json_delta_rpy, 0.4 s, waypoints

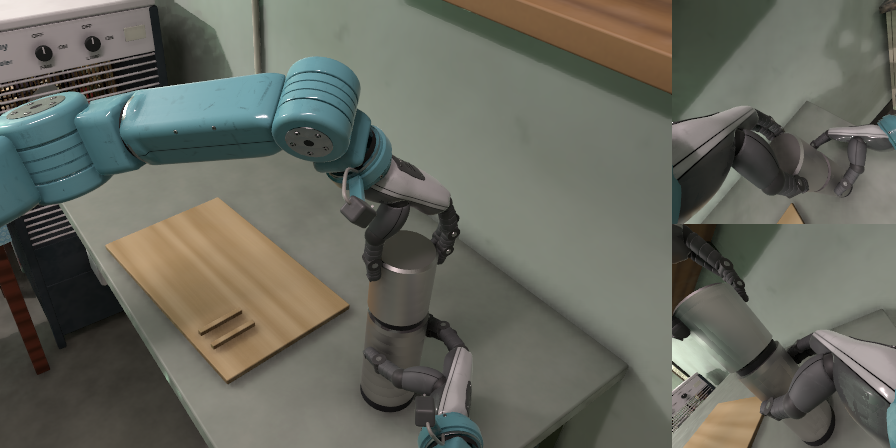R 622 47 105, 1 98 -17, 100 -1 1, 64, tips 15 9 124, 21 88 126, 4 88 126. L 621 48 233, 0 0 -100, -97 26 0, 63, tips 15 -7 124, 21 -85 125, 4 -86 125. Camera 217 -274 673, 54 58 -61, 75 -65 4

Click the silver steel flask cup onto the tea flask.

{"right": {"position": {"x": 0.0, "y": 0.1, "z": -0.3}, "rotation": {"roll": 0.0, "pitch": 0.0, "yaw": 0.1}, "grip": 0.52, "thumb": {"thumb_x": 1.3, "thumb_y": 36.9, "thumb_z": -8.0}, "index": {"index_x": -1.2, "index_y": -24.2, "index_z": -2.8}, "middle": {"middle_x": 0.4, "middle_y": -14.2, "middle_z": -2.0}}, "left": {"position": {"x": 0.3, "y": -0.7, "z": -6.6}, "grip": 0.51, "thumb": {"thumb_x": 1.9, "thumb_y": -34.0, "thumb_z": -6.0}, "index": {"index_x": -0.9, "index_y": 23.7, "index_z": -3.1}, "middle": {"middle_x": 0.1, "middle_y": 12.5, "middle_z": -2.0}}}
